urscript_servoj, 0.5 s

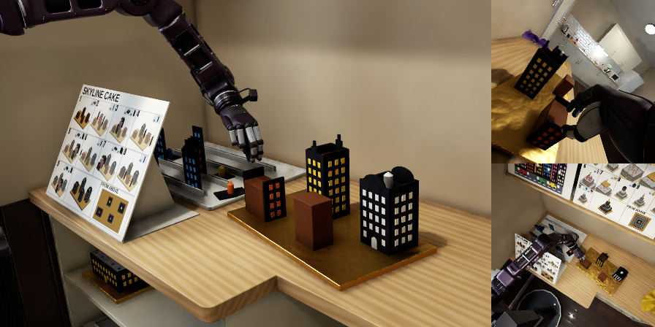R joints 10 100 -101 66 -63 61 -38, -86 -640 133, -25 2 -97, -96 12 25, 22, tips 12 22 105, 20 56 105, 5 56 106, -8 34 55, -18 33 50. Torso joints 771. Base. Camera -1081 -89 486, 84 -45 -31, -49 -87 -8
servoj([0.1710, 1.7382, -1.7552, 1.1512, -1.0975, 1.0566, -0.6645])
rq_move(186)
set_thumb([0.012, 0.022, 0.105])
set_index([0.020, 0.056, 0.105])
set_middle([0.005, 0.056, 0.106])
set_ring([-0.008, 0.034, 0.055])
set_little([-0.018, 0.033, 0.050])
set_torso([0.771])
set_base([0.000, 0.000, 0.0000])

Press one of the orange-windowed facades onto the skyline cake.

servoj([0.2102, 1.7837, -1.7871, 1.0569, -0.8475, 1.1968, -0.7308])
rq_move(187)
set_base([0.000, 0.000, -0.0001])
